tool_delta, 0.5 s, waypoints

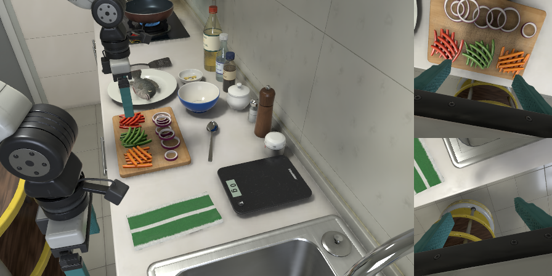R -207 524 313, 0 100 0, 20 0 -98, 110. L -234 519 801, 0 100 0, 29 0 -96, 110. Camera 1505, 0 63 77, 100 1 0

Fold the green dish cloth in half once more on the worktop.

R521445515500501541452
